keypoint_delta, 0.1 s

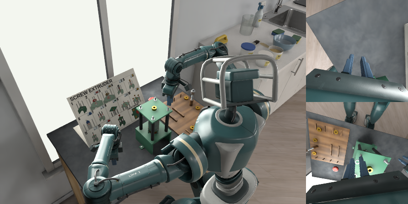R 100 808 878, 0 100 1, -39 0 -92, 14. L -164 1006 675, -1 100 1, -13 -1 99, 22. Base. Camera 1090, 1 68 73, 100 -2 0

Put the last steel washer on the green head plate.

R496507488496500493504500504 B500500500
